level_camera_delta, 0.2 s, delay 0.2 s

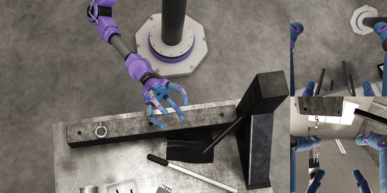R 72 1541 467, 50 -26 -83, 68 -48 55, 110, tips 0 -65 179, 65 0 179, 0 65 179, -65 0 179. L 600 1413 1239, 0 100 0, -89 0 -46, 195, tips 0 110 179, 110 0 179, 0 -110 179, -110 0 179. Camera 1872, -2 94 33, 100 2 0

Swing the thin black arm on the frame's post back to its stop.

R513492460519527512501t500500500i501500500m500501500r499500500 L500500500500500500500
